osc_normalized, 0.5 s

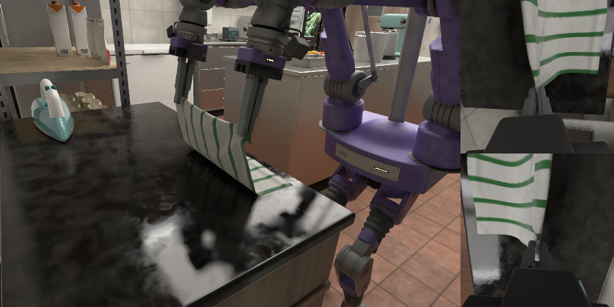R 595 -195 957, 21 0 -98, 98 0 21, 6. L 594 61 957, 21 0 -98, -98 0 -21, 3. Camera 918 451 1140, -55 -73 -42, -81 58 4

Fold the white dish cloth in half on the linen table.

[0.142, 0.000, -0.128, -0.004, -0.093, 0.000, 0.88, 0.144, 0.007, -0.127, 0.005, -0.092, -0.002, 0.91]
